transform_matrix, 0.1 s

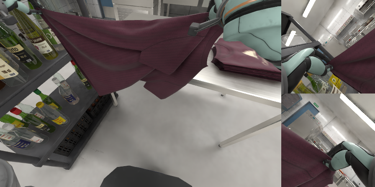R 599 -96 318, 64 -1 -76, 77 0 64, 0, tips 13 37 102, 17 48 105, 5 48 105. L 599 510 315, 64 0 -77, -77 0 -64, 0, tips 14 -41 102, 18 -51 106, 2 -42 103. Base. Head 12 42. Camera 179 21 469, 57 15 -81, 20 -98 -4
right matrix: 0.003 0.765 0.644 0.599 1.000 0.001 -0.006 -0.096 -0.005 0.644 -0.765 0.318; gripper: 0.000; thumb: 0.013 0.037 0.102; index: 0.017 0.048 0.105; middle: 0.005 0.048 0.105
left matrix: -0.001 -0.766 0.643 0.599 -1.000 -0.002 -0.005 0.510 0.005 -0.643 -0.766 0.315; gripper: 0.000; thumb: 0.014 -0.041 0.102; index: 0.018 -0.051 0.106; middle: 0.002 -0.042 0.103
base: 0.000 0.000 0.000
head: 0.209 0.735

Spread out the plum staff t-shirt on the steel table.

right matrix: 0.004 0.765 0.644 0.599 1.000 -0.002 -0.004 -0.097 -0.002 0.644 -0.765 0.318; thumb: 0.017 0.063 0.086; index: 0.017 0.027 0.094; middle: 0.004 0.037 0.099
left matrix: -0.002 -0.765 0.644 0.599 -1.000 -0.001 -0.004 0.509 0.003 -0.644 -0.765 0.316; thumb: 0.018 -0.066 0.086; index: 0.016 -0.026 0.094; middle: 0.004 -0.037 0.100
base: -0.001 0.043 -0.092
